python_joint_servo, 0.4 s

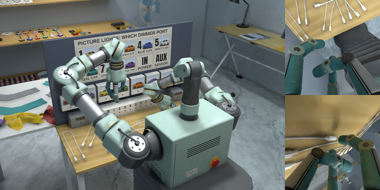R joints 100 24 -128 81 -132 120 -63, 526 -335 31, -17 -65 -74, -18 -72 67, 33, tips 0 29 102, 19 11 146, -20 12 147. L joints 119 24 -90 97 -104 121 -57, 445 79 287, 0 0 -100, 0 -100 0, 38, tips 0 -28 102, 23 -13 147, -23 -13 146. Torso joints 280. Base. Camera -626 583 924, 76 -45 -47, -51 -86 0
right.servo_j([1.750, 0.423, -2.241, 1.419, -2.300, 2.089, -1.105])
right.gripper.move(0.033)
right.move_thumb(0.000, 0.029, 0.102)
right.move_index(0.019, 0.011, 0.146)
right.move_middle(-0.020, 0.012, 0.147)
left.servo_j([2.079, 0.414, -1.573, 1.690, -1.811, 2.116, -0.987])
left.gripper.move(0.038)
left.move_thumb(0.000, -0.028, 0.102)
left.move_index(0.023, -0.013, 0.147)
left.move_middle(-0.023, -0.013, 0.146)
torso.move(0.280)
base.move(0.000, 0.000, 0.000)

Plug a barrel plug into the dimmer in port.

right.servo_j([1.743, 0.423, -2.240, 1.418, -2.303, 2.082, -1.099])
right.move_thumb(0.000, 0.028, 0.102)
right.move_middle(-0.020, 0.011, 0.147)
